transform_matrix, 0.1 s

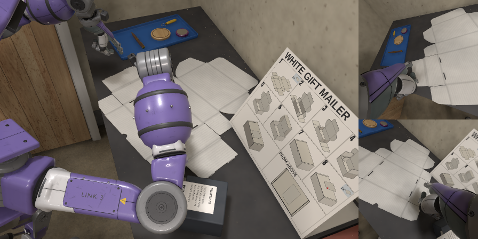R 440 -264 973, -40 18 -90, 86 -25 -44, 0, tips 26 84 87, 27 144 97, 5 40 64, -10 38 59. L 531 70 971, -45 -11 -89, -86 -21 46, 0, tips 26 -83 87, 27 -143 96, 6 -40 64, -10 -38 58. Base. Camera 37 -673 1615, 52 43 -74, 64 -77 0
right matrix: 0.306 0.864 -0.400 0.440 0.950 -0.252 0.183 -0.264 0.057 -0.436 -0.898 0.973; gripper: 0.000; thumb: 0.026 0.084 0.087; index: 0.027 0.144 0.097; middle: 0.005 0.040 0.064; ring: -0.010 0.038 0.059
left matrix: 0.236 -0.862 -0.448 0.531 -0.972 -0.209 -0.109 0.070 0.000 0.461 -0.887 0.971; gripper: 0.000; thumb: 0.026 -0.083 0.087; index: 0.027 -0.143 0.096; middle: 0.006 -0.040 0.064; ring: -0.010 -0.038 0.058
base: 0.000 0.000 0.000

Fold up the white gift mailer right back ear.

right matrix: 0.307 0.864 -0.400 0.440 0.950 -0.252 0.183 -0.264 0.057 -0.436 -0.898 0.973; thumb: 0.026 0.083 0.087; index: 0.027 0.146 0.094; ring: -0.010 0.037 0.059
left thumb: 0.027 -0.083 0.087; index: 0.027 -0.144 0.096; ring: -0.010 -0.038 0.059
base: -0.002 -0.028 0.012
